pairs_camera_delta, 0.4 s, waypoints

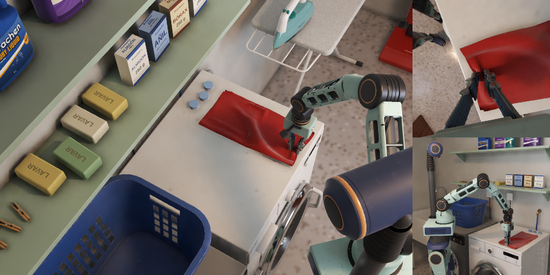R 325 34 1888, 4 55 83, -85 -42 32, 18. Camera 2478, -4 -55 -83

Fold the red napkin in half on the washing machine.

position x=+0 y=-4 z=-7 rotation rx=-0.1 ry=+0.1 rz=+0.0 grip=-12
